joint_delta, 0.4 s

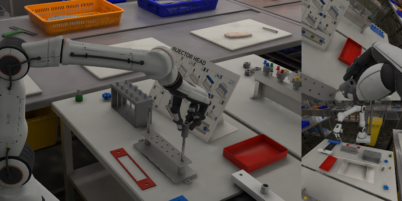R joints 36 -1 99 3 56 -43, 556 -275 1067, 1 2 -100, 96 -27 1, 12, tips 22 46 177, 34 78 178, 9 81 177, -15 62 80, -31 60 72. Torso joints 401. Base. Camera -425 -1088 1811, 62 63 -46, 72 -69 4

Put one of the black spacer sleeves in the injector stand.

R501502525518468496488t503515495i498491497m500494497r500500500l501500500 B500500500
